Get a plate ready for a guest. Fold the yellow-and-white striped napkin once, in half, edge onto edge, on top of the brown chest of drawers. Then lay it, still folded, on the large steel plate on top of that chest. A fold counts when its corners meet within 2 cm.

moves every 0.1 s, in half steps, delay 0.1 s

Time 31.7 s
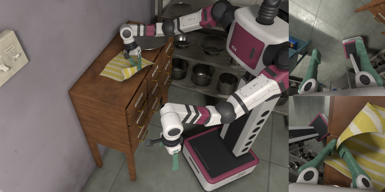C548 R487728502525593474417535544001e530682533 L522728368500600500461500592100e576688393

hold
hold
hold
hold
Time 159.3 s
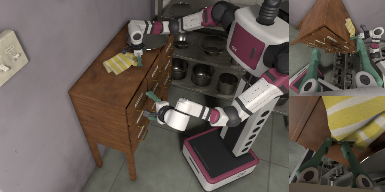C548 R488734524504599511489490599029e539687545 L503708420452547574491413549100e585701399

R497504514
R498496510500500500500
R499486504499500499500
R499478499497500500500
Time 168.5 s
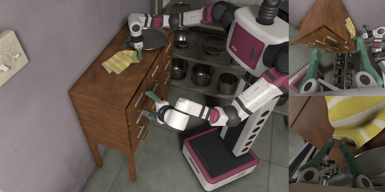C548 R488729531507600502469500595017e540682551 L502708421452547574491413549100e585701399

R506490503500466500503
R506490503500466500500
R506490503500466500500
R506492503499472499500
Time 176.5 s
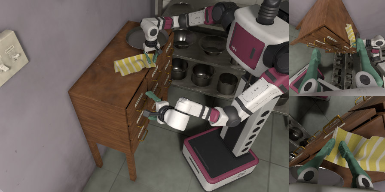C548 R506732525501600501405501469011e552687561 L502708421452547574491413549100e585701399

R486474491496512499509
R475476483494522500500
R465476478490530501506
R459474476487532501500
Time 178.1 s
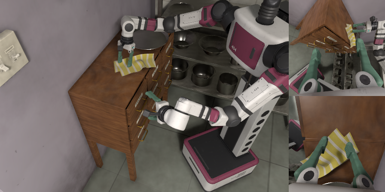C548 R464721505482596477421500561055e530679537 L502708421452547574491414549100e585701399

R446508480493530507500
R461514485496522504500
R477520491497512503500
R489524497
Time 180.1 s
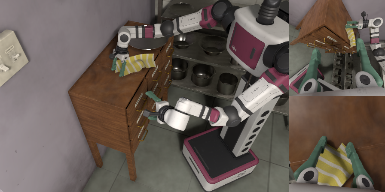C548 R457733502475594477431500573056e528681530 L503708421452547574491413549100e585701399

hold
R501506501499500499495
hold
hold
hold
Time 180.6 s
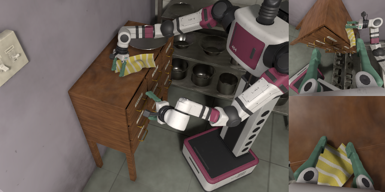C548 R457733502475594477431500573055e528681530 L503708421452547574491413549100e585701399

hold
R501506501
R499506501500502497492
R497506503
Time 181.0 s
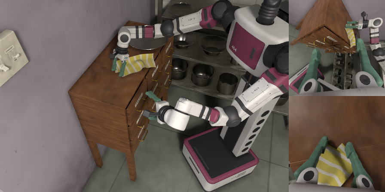C548 R457733502475594477431500573050e528681530 L502708421452547574491413549100e585701399

R497506503500504500490
R496506504500506500500
R494506506499508499490
R494506506499508499494
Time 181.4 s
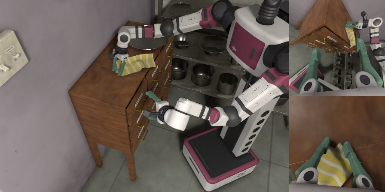C548 R456733503474594478434500575035e528680529 L503708421452547574492413549100e585701399

R494506506500510500492
R494506506501512499500
R494506506500512497490
R491506506499512499490
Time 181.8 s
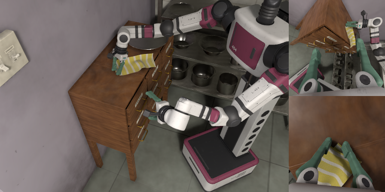C548 R454733503473594480440500580030e527679529 L503708421452547574492413549100e585701399

R491506506500514500490
R493506504500516500490
R496506504500516500491
R494506506500518500490
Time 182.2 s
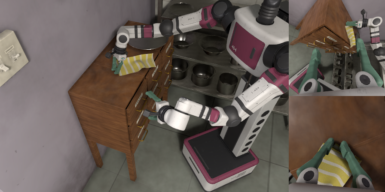C548 R453733505471594482449500586019e527679528 L503708421452547574491413549100e585701399

R494506506500522500500
R493504504500524500497
R494506506500526500500
R494506506500530500500
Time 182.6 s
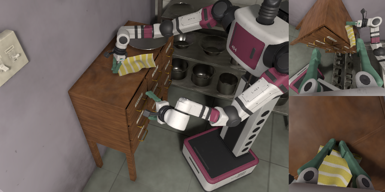C548 R451734506468594488464500593010e527679528 L503708421452547574491413549100e585701399

R494506506500526500500
hold
hold
hold
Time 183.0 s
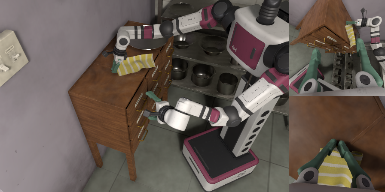C548 R451734506466594492477500597006e527679527 L503708421452547574491413549100e585701399

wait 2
R499498501501500499505
R499490501501500499517
R500482500500498500500
R504480499500494500528
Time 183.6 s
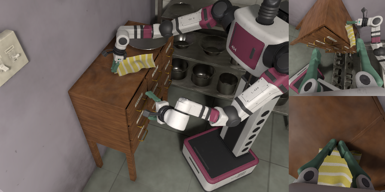C548 R451732506467594492476500597010e527679527 L502708421452547574491414549100e585701399

R509486494500482500500
R510492490500470500525
R510496487500466500500
R511500489500466500500
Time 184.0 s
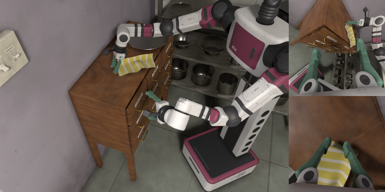C548 R453729505469594486458499591042e527679529 L502708421452547574491413549100e585701399

R511500492500470500500
R510502493500474500500
R506506494500484500500
R503512497
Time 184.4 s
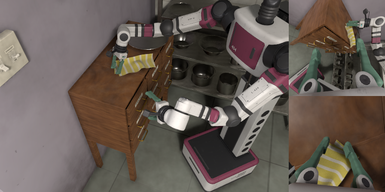C548 R454730503472594481442499581042e528680530 L502708421452547574491414549100e585701399

R501514499
R500514500
R500512500
R500508500
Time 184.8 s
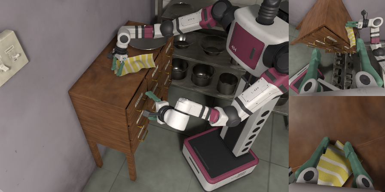C548 R454733503472594481442499581042e528680529 L502708421452547574491414549100e585701399

R501508501
hold
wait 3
R500508500501500499500
R500508500503500500500
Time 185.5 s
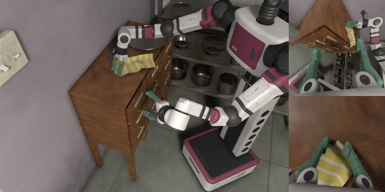C548 R454733503471594481442498581042e528680529 L503708421452547574491413549100e585701399

hold
hold
hold
hold
R501508501503500500494
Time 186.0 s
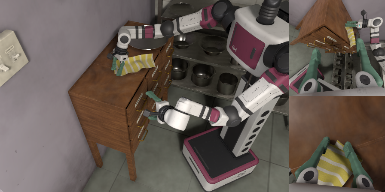C548 R455733503471594482442498581042e528681529 L503708421452547574492413549100e585701399

R501508501501502499490
R499508501500504500500
R496508504500506500490
R494508506503510500500
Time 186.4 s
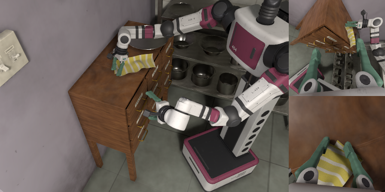C548 R454733503470594482444498583040e528681529 L503708421452547574492413549100e585701399

R494508506503512500490
R494508506500512500490
R493508507500512500490
R491506508503514500500
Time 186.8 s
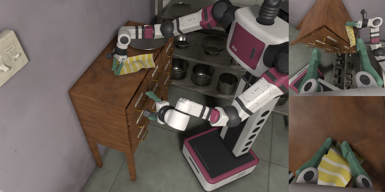C548 R453733504469594484450498587023e528681529 L503708420452547574491413549100e585701399

R493506507503516500492
R493506507501520501500
R493506507501522501500
R493506507501524499500
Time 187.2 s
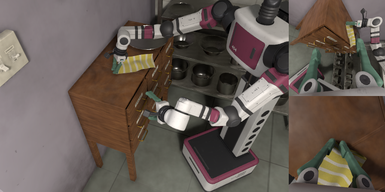C548 R452733505467594490464497593012e527680528 L503708421452547574491413549100e585701399

R493506507501524499500
hold
R499506504500506500500
R500506503
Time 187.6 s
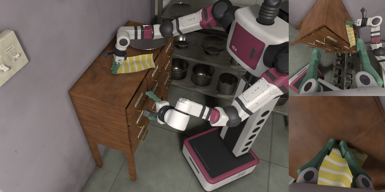C548 R451733506466594494474497597012e527680526 L503708421452547574492413549100e585701399

hold
hold
hold
R500498503
R500490503500500500503
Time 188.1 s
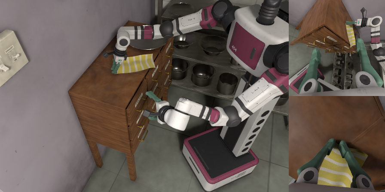C548 R451733506466594494474497597012e527680526 L503708421452547574491413549100e585701399

R497482500500498500500
R497478497501494501507
R493474493500484503500
R489472491500474503509
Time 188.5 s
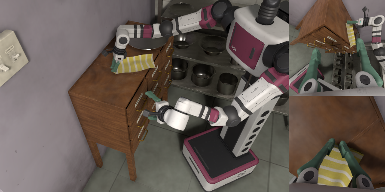C548 R450729505466594493471496596017e526678527 L502708421452547574491414549100e585701399

R485472490500468503500
R485474490500468503500
R489478491500476503500
R492484494500484503500
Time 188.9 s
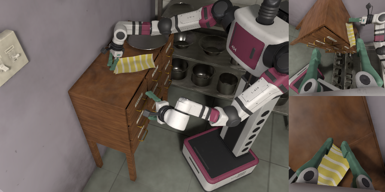C548 R447723503466593485450496586023e524673526 L502708421452547574491414549100e585701399

R496492499500492503500
R500496500500496500503
R500500500500500500500
hold
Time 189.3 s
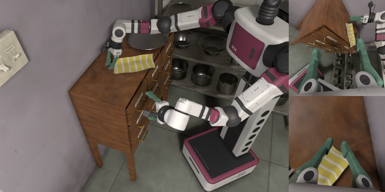C548 R446722503467593483445495583023e523672526 L502708421452547574491414549100e585701399

hold
hold
hold
hold
R513496502501496501500
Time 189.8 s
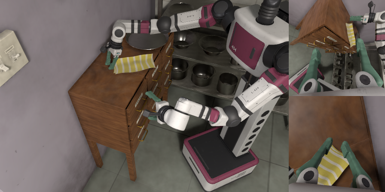C548 R446722503466593484445495584026e523672526 L502708421452547574491413549100e585701399

R528492506506492503509
R551484509511486506500
R571480512514480509517
R588476515517474509500
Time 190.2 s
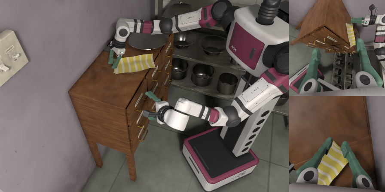C548 R454719504464592486439488578027e531681536 L502708421452547574491413549100e585701399

R597476514518472510520
R602486515518472513500
R602498515515472516510
R602506515514472517500
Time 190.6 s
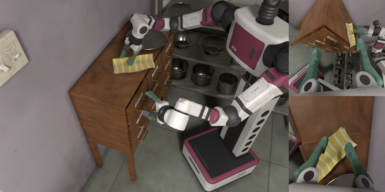C548 R476716508456589491427470562051e544686553 L502708421452547574491413549100e585701399

R603512517514474517507
R602514515513474519500
R600514514511472517505
R589518514511474514500
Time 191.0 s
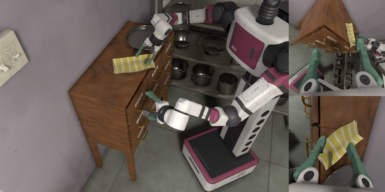C548 R498718511445583490423453543062e560681570 L502708421452547574491413549100e585701399

R573526512511478514500
R552538510507482513500
R534546509506486511500
R520542509503488509500
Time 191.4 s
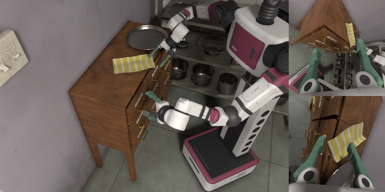C548 R512724514438577487423443528065e570679576 L502708421452547574491413549100e585701399

R513532507501492507500
R507518504
hold
hold
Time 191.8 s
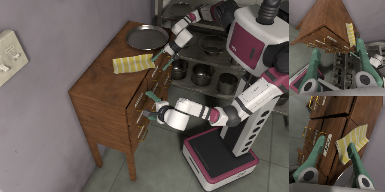C548 R515731515435574484425438523065e580683576 L502708421452547574491414549100e585701399

R492508500501500499505
R483516503500500500514
R476524507
R473528507500500500515
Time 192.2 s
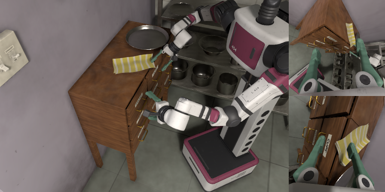C548 R512733515435574484425438523065e580686575 L502708421452547574491414549100e585701399

R479524504
R489518503
R494514503
R497514503
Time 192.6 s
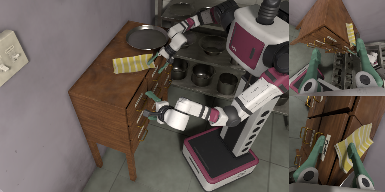C548 R508738516435574484424439523065e581690572 L502708421452547574491414549100e585701399

R501512499
R506510497
R513504496
R518500493
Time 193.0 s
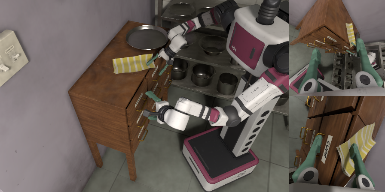C548 R508740516435574484425438523080e583692571 L502708421452547574491414549100e585701399

R516496493
R510492496
R503486497
R499484499
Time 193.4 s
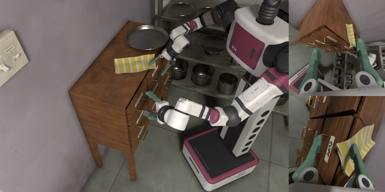C548 R512739515435574484425438523080e584692572 L502708421452547574491413549100e585701399

R497490500
R500496500
hold
hold
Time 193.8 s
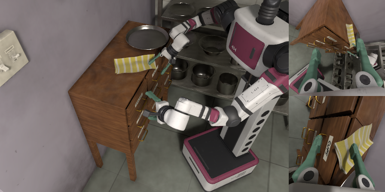C548 R511737515435574484425439523080e582691572 L502708421452547574491413549100e585701399

R491500503500498500503
R482502507
R474502511
R473500512500500500487
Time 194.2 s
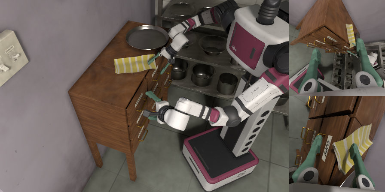C548 R509738516435574484424439522080e580689573 L502708421452547574491414549100e585701399

R476498510
R484496507500502500471
R494492503
R504490499500500500466
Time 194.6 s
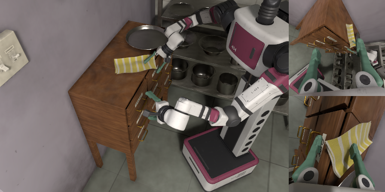C548 R504737518435574484424439523076e578688573 L502708421452547574491414549100e585701399

R511488497
R513490499500500500473
R511490497
R510490496500500500483
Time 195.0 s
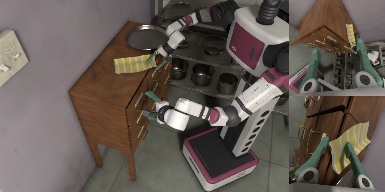C548 R506735517435574484424439523036e578686574 L502708421452547574491413549100e585701399

R506492497
R504492499500500500489
R500492500
R494494503500500500480
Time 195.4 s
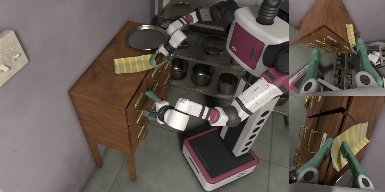C548 R508733517435574484424439523016e577684575 L502708421452547574491413549100e585701399

R493496504
R494498503
R499500499
R503502497
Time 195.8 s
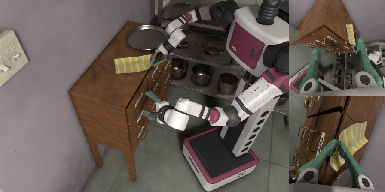C548 R506732518435574484424439523002e576683575 L502708421452547574491414549100e585701399

R504500499
R500498500
R499496501
R499496501
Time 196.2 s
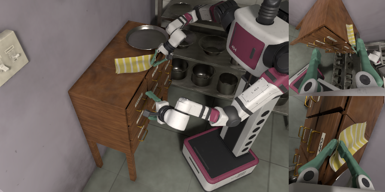C548 R507732517435574484424439523002e576683576 L502708421452547574491413549100e585701399

R500498500
hold
hold
hold
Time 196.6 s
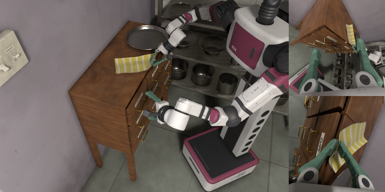C548 R507731517435574484424439523002e576682576 L502708421452547574491413549100e585701399

hold
R493490504500496497500
R487478507497492494500
R480468511497488491500
R474462514497486489500
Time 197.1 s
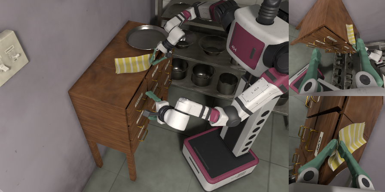C548 R505728518438576481421442520002e571674578 L502708421452547574491413549100e585701399

R472458514496484487500
R472458517494484489500
R471460522493484487500
R471464528493484487500
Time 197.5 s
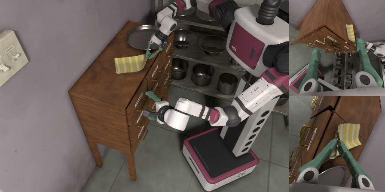C548 R499719522449581472414450512002e567660580 L502708421452547574491413549100e585701399

R474472537496484487500
R478480544497484489500
R481488546497484489500
R485496551499484490500
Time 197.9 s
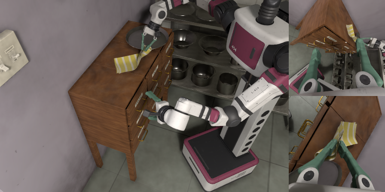C548 R493713531461585463409459502002e565657580 L502708421452547574491413549100e585701399

R488500551499484490500
R488500554500486489500
R488500554500486489500
R488500551500486489500
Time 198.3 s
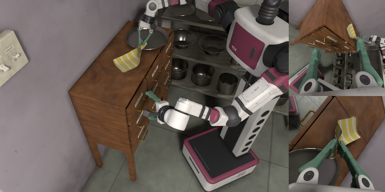C548 R490712543473587458406467492002e562662577 L502708421452547574491414549100e585701399

R491500540500488492500
R494500528501494493500
R498500516503496494500
R500502506
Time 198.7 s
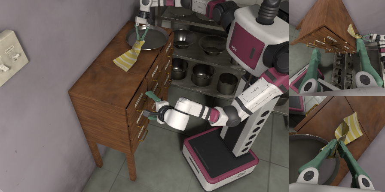C548 R488712550481587455405472485002e558665575 L502708421452547574491414549100e585701399

hold
hold
hold
hold
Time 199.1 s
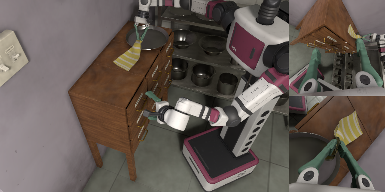C548 R488712551482588456405473484002e557665574 L502708421452547574491413549100e585701399

hold
hold
hold
hold
